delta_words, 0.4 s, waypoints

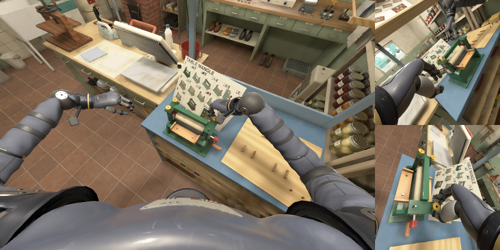R 129 517 351, 1 100 -1, -54 1 84, 17, tips 16 31 125, 24 63 125, 6 64 124, -10 43 56, -22 42 51. L -275 497 379, 41 90 15, -84 43 -32, 20, tips 15 -30 125, 24 -64 126, 7 -64 126, -10 -40 66, -22 -39 59. Base. Camera 747, 0 85 52, 100 0 0

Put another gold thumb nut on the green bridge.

R down 3 tipaway 1 close 15t501512496i499494499m500493498r500499500l500500500 L right 0 open 1t500500500i500500500m500500500r500499498l501500499 B500500500
